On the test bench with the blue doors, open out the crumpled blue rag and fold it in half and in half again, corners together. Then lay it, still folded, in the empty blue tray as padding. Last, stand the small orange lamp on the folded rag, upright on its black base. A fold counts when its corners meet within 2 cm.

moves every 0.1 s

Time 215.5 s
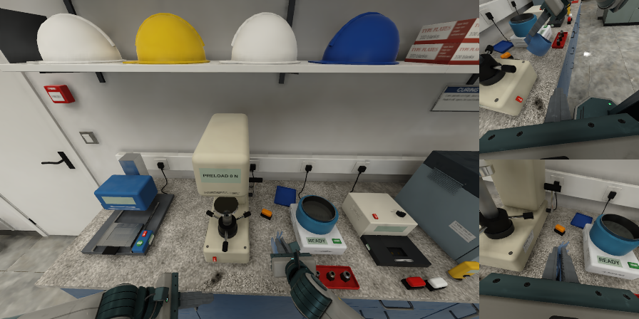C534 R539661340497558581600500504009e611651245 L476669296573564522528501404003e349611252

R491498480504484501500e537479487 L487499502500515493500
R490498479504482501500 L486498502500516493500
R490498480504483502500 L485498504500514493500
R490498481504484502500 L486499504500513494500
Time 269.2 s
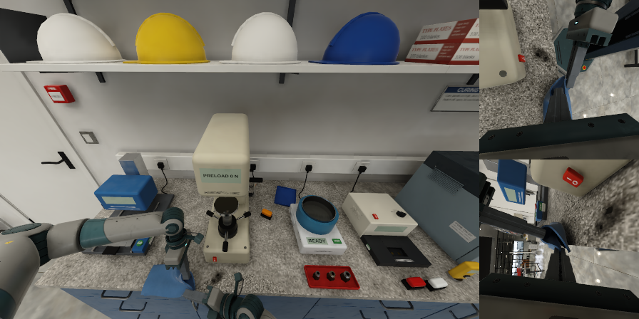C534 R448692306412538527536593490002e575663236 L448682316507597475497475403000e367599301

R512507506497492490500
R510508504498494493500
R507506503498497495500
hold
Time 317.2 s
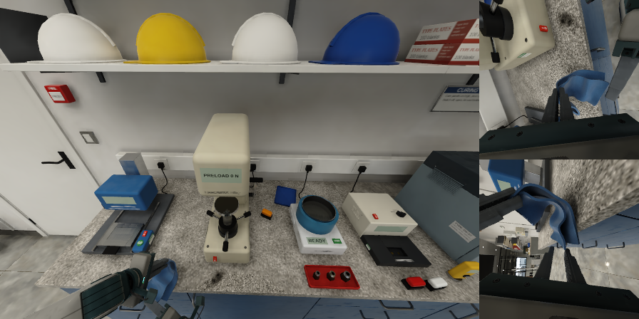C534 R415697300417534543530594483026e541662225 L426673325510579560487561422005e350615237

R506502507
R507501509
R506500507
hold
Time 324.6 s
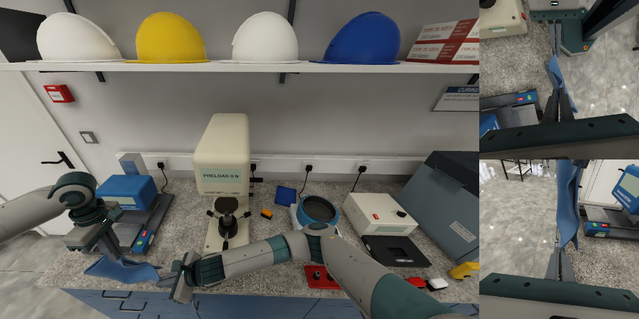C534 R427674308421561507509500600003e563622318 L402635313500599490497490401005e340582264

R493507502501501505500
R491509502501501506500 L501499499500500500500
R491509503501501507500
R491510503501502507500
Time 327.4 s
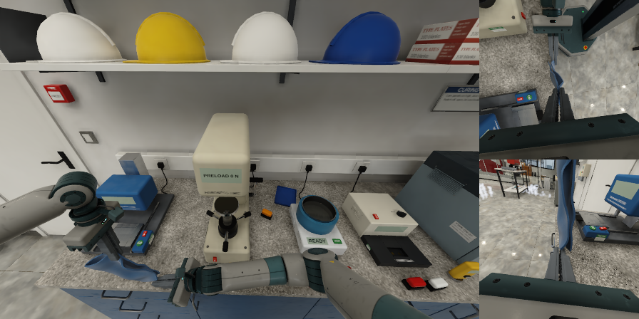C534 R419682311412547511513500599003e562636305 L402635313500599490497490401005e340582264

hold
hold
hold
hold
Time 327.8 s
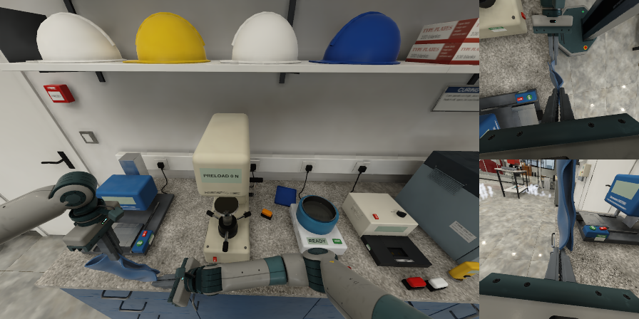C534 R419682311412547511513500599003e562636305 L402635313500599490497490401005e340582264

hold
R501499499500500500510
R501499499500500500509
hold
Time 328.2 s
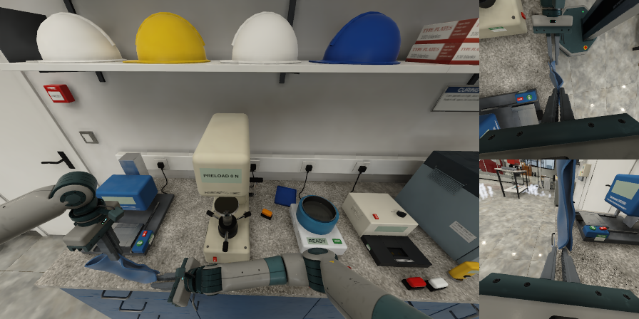C534 R419682311412547511513500599012e562636305 L402635313500599490497490401005e340582264

hold
hold
hold
hold
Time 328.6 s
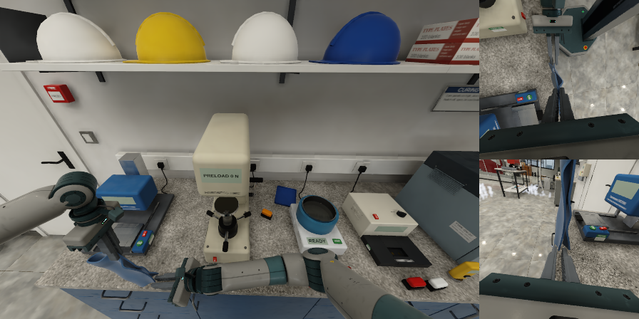C534 R419682311412547511513500599012e562636305 L402635313500599490497490401005e340582264

R503501499
R505503498
R508505498
R510504498
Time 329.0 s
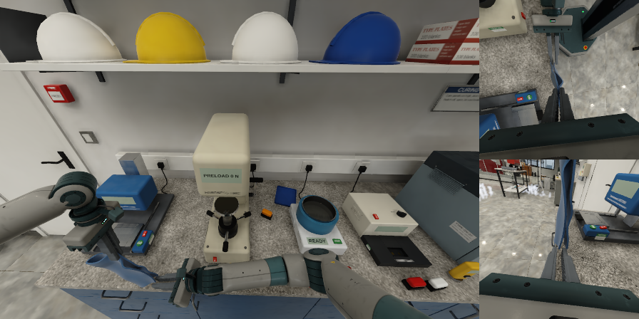C534 R420683311412547511513500599012e563636304 L402635313500599490497490401005e341582264

R513500498
R516495497
R518491497
R519490497e517493505
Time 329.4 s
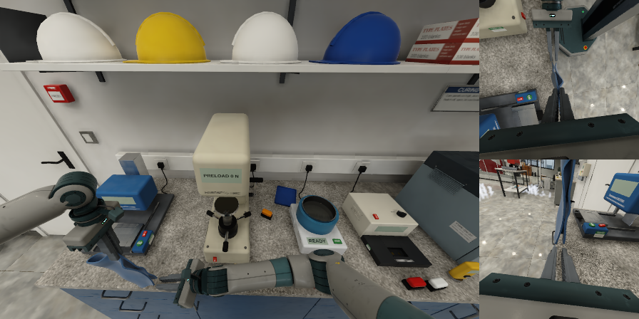C534 R424683311412547511513500599012e567637304 L402635313500599490497490401005e340582264

R519489497
R518490496
R513493496
hold
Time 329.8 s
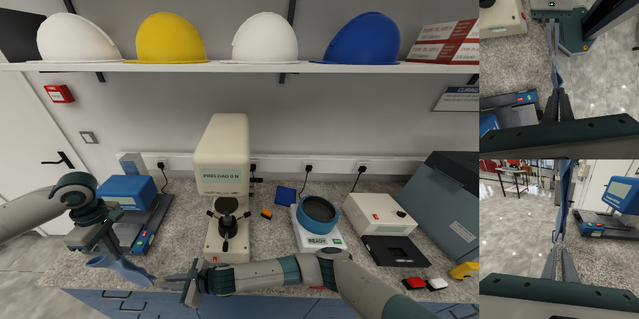C534 R430680310412547511513500599012e573635305 L402636313500599490497490401005e340582264

hold
hold
hold
hold
hold
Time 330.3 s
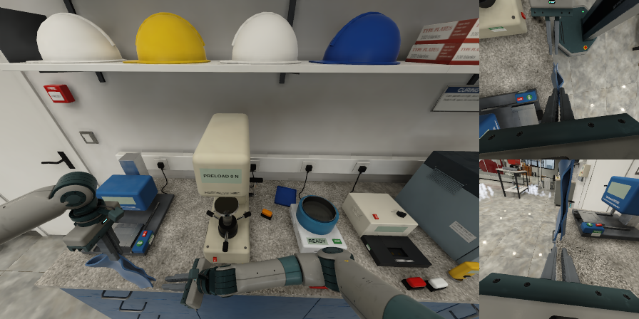C534 R430680310412547511513500599012e573635305 L402636313500599490497490401005e340582264

R501499499500500500540
R501499499500500500540
R501499499500500500540
R501499499500500500518
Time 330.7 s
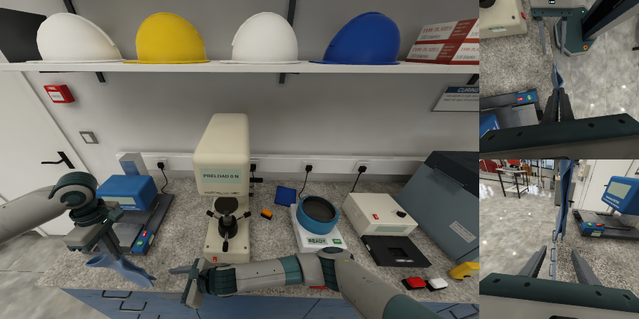C534 R430680310412547511513500599070e573635305 L402636313500599490497490401005e340582264

hold
hold
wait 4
R494497498506503501490
R487495497512507502500
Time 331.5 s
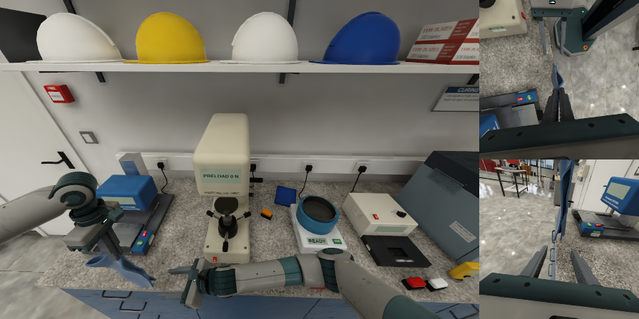C534 R429680310412546513514498599060e573635304 L402636313500599490497490401005e340582264

R481494496516510503500
R480495498518512503500
R479497500515510502500
R479500502510508502500
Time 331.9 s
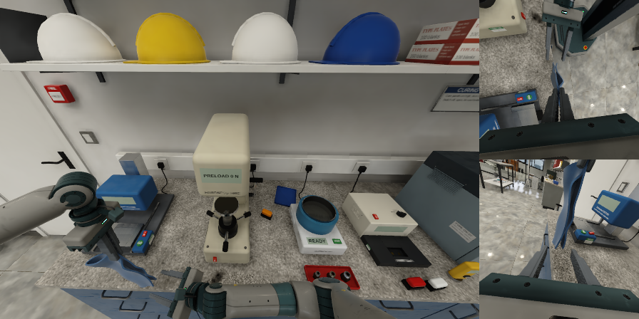C534 R424679309413541528524483596060e567648289 L402636313500599490497490401005e340582264

R479504505
R480506506
R480507506501501500500
R482508506
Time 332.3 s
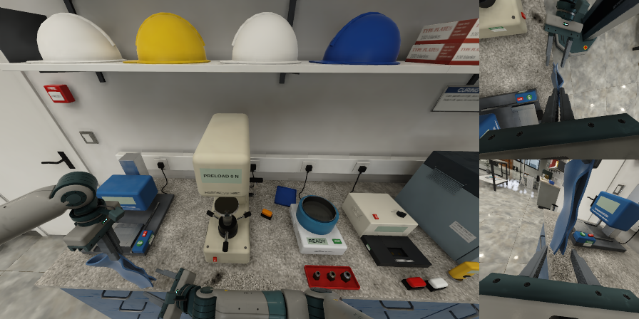C534 R417680311414539534527479594060e560651284 L402636313500599490497490401005e341582264

R486505504
hold
hold
hold
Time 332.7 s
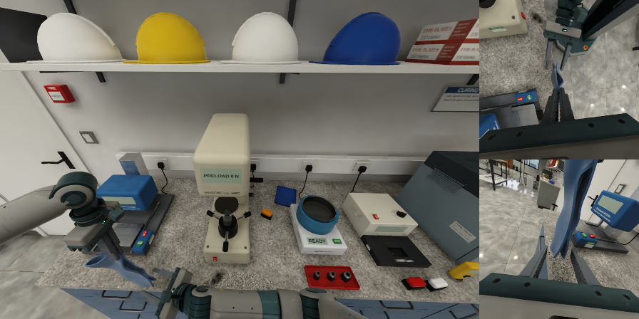C534 R413682312414539534527479594060e556651284 L402636313500599490497490401005e341582264

hold
hold
hold
hold
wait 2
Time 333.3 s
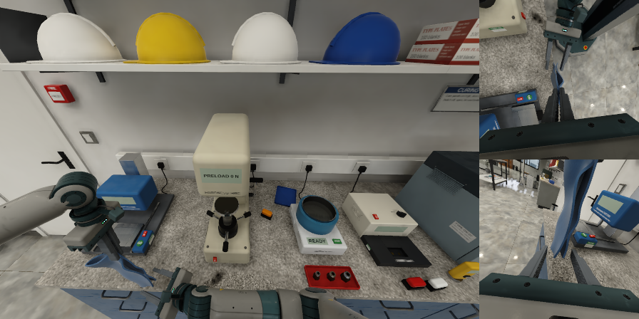C534 R413682312414539534527479594060e556651284 L402636313500599490497490401005e341582264

hold
hold
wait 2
R501499499500500500460
R501499499500500500460
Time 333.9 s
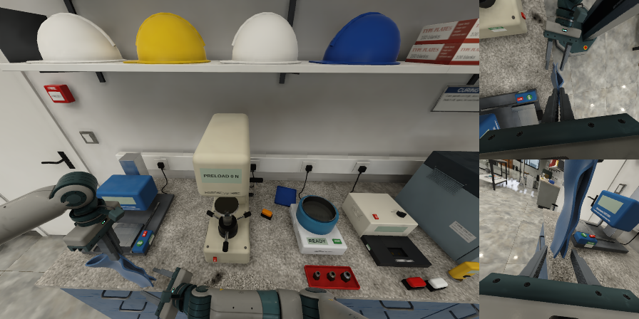C534 R413682312414539534527479594055e556651284 L402636313500599490497490401005e341582264

R501499499500500500460
R501499499500500500476
hold
hold
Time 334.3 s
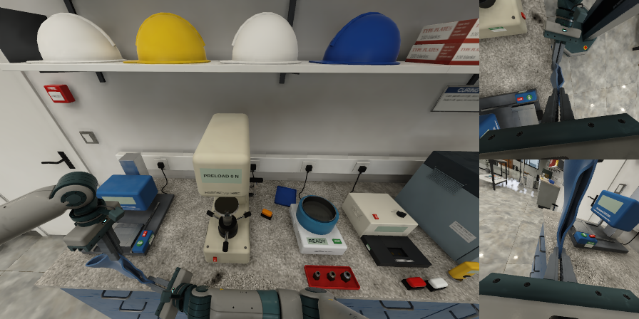C534 R413682312414539534528479594005e556651284 L402636313500599490497490401005e341582264

hold
hold
hold
hold
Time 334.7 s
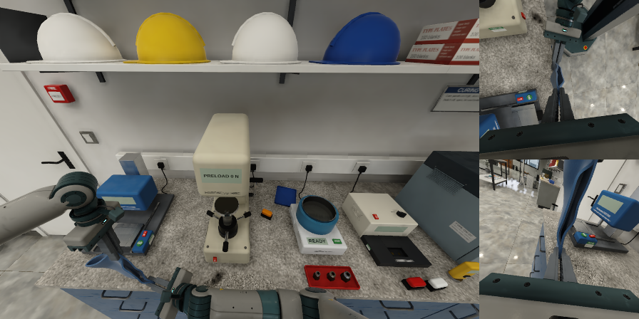C534 R413682312414539534528479594005e556651284 L402636313500599490497490401005e341582264

hold
R501498499499500501500 L502499500
R502495498491503505500 L505501505500501500500
R503492497482507509500e502506491 L509504510501502500500e506508512
R504490496474510512500 L512506514501503500500e507507517
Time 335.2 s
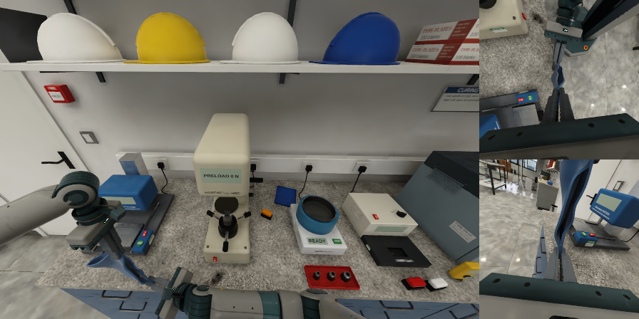C534 R414681312414538533531487594005e557652282 L403636315500600490497490401005e341584266

R504488496470512513500 L513508516501503500500
R504488496469512514500 L513508517501504500500
R504488497469512514500 L513508517502504500500e509510517
R504488496469512515500 L513508517502504500500e509506518
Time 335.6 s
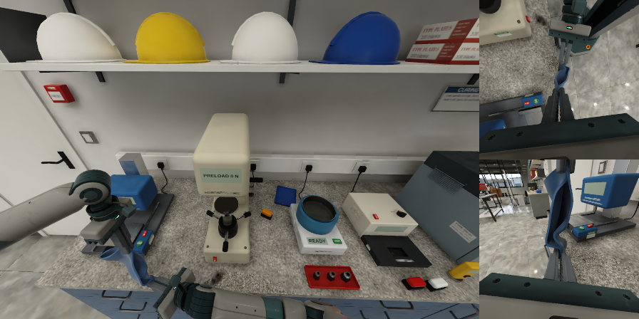C534 R414678311413537532541518590005e557655276 L406639319500600491493491401005e344587271

R504487496468512515500 L513508517502504500500e509504518
R504488497468512515500 L514508517502504500500
R504488498468512515500 L514508517501504500500
R504489499469512514500 L513509516501504500500
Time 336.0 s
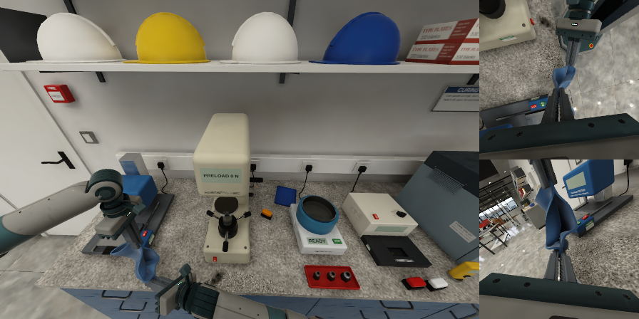C534 R415675311411535531546553571004e557658268 L410642325499600493489493401005e347589277

R504490500469513514500 L513509515502504500500
R504490501469513514500 L513510512502504500500
R504491501469512515500 L513511510503504500500
R504491502469512515500 L512512507505503499500
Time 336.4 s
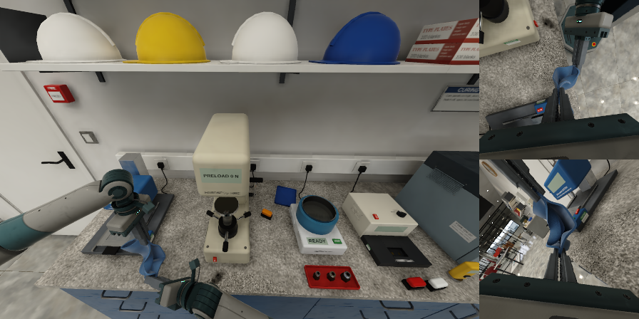C534 R416672311411532532543580542004e555661258 L414645330499600494485494401005e350592281

R504492503468511515500 L511512506507502499500
R503492504468511515500 L510512504509501498500
R503493505468510515500e490503483 L510512503510501498500
R503494506468510515500e489502484 L510513502510501498500
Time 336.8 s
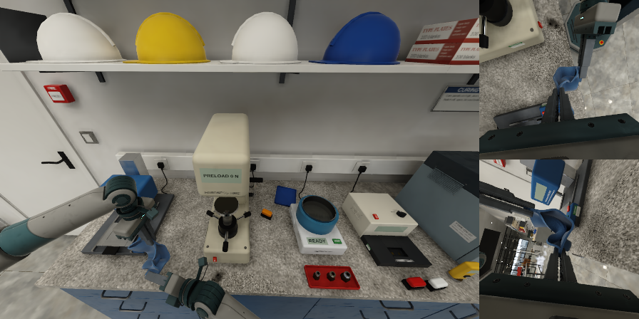C534 R417669312409528532530595502004e552662250 L417650332501600502483503401005e351595280

R503495508469510515500e488501484 L510513500510502498500
R503495508469511515500e486501482 L510514500509501499500
R503495509469511515500e483501481 L510514499509501499500
R503495509468511515500e481500480 L510514499510501498500
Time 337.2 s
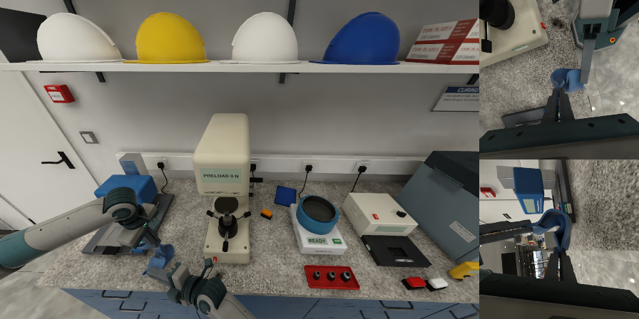C534 R418668315409525533514593467004e549663245 L420654333502599512482512402005e350597276

R503495510468511515500e479499479 L510513499510501498500
R503495509468510515500e478498479 L510513498510501498500
R503496509470510514500e481498483 L510513498509501498500
R503497506478508510500 L508509498507501499500
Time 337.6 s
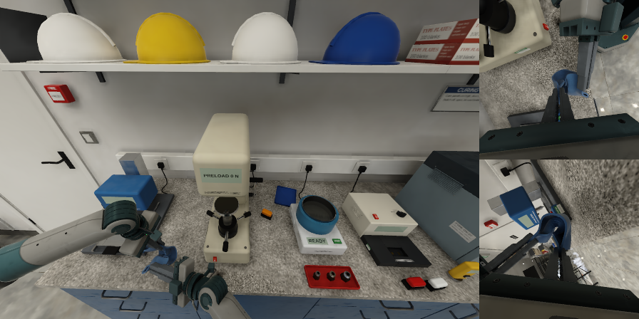C534 R418667319409522535495577437004e543663239 L423659333504597522481523404005e349599273

R502498503 L505505499
R501499501495502503500
hold
hold
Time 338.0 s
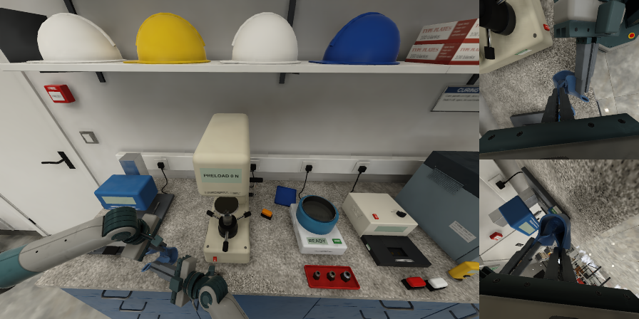C534 R418667320409521536488569429004e541662237 L424660333505597525481526405005e349600271

hold
hold
hold
R502507494509498495500 L502498500494500501500
R502517489518495491500 L503497502488500502500
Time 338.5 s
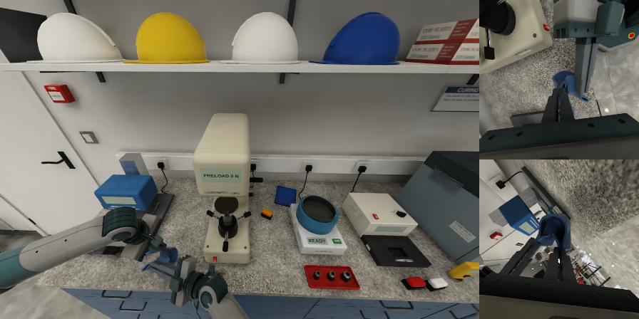C534 R418667320409521536488570429004e542662237 L424660333505597525481526405005e349600272

R503525485526493487500 L505495503482500503500
R503528484529492485500 L505494504480500504500
R503529483531492484500 L505493503479500505500
R503529483531492484500 L505493502478500505500e525500542
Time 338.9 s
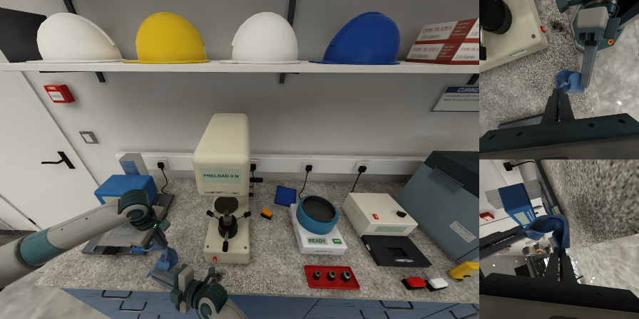C534 R419674316410524536503586450005e548663240 L425660334502600508481508402005e355602282

R502528482532492484500 L505493501478500505500e524493543
R503529483530492485500 L505494501479501504500e522488541
R502528484525494487500 L505498502482500504500e519489534
R503527487517496490500 L505503502486500503500e516492526
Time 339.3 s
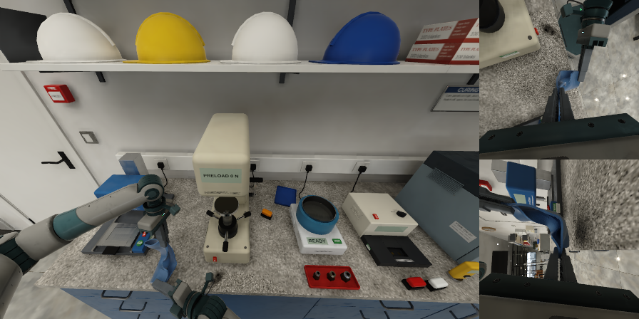C534 R419685310411527537523596485005e552664241 L426658335497598482481482404005e362600295

R502526489508500493500 L506510501e511493518
R502524491501502496500 L506517500e505494510
R501521492497504498500 L506521497503500500500e498497500
R501517495496504499500 L504523495509500498500
